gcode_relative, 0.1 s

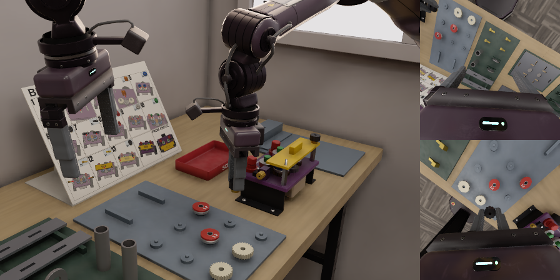R 457 -4 152, 0 0 -100, 73 -68 0, 26. L 523 287 304, -4 -14 -99, -36 92 -12, 110. Base. Camera 85 652 541, 51 -77 -38, -82 -57 3

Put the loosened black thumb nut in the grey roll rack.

T1 G91 G1 X1.8 Y15.5 Z-19.8 A0.2 B0.0 C-11.1 S20.4
T2 G91 G1 X0.3 Y0.3 Z-0.2
